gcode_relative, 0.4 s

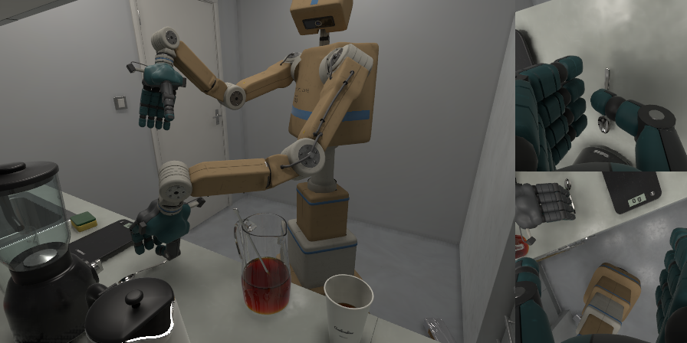R 637 85 392, 15 33 -93, 38 -89 -26, 156, tips 0 -96 181, 43 93 184, 14 93 184, -14 93 184, -43 93 184. L 660 360 63, 29 -37 -88, -53 71 -47, 7, tips 0 1 174, 43 -32 184, 14 -32 184, -14 -32 184, -43 -32 184. Camera 515 1084 527, -19 -92 -33, -98 21 -4

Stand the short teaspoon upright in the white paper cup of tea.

T1 G91 G1 X0.4 Y-0.2 Z-0.2
T2 G91 G1 X-2.4 Y0.0 Z-33.9 A1.7 B2.1 C-0.7 S6.5
